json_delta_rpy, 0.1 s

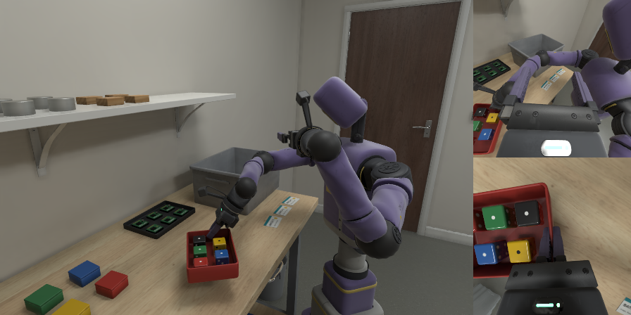R 509 -17 101, 60 -8 -80, -12 -99 1, 3. L 296 85 412, -16 -99 -7, -99 16 4, 68. Camera 638 738 561, -26 -92 -28, -96 27 -1

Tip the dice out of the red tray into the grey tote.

{"right": {"position": {"x": -8.7, "y": -13.9, "z": 16.4}, "rotation": {"roll": 0.0, "pitch": 0.0, "yaw": -0.8}, "grip": 0.00}, "left": {"position": {"x": -0.1, "y": -0.4, "z": 0.0}}}
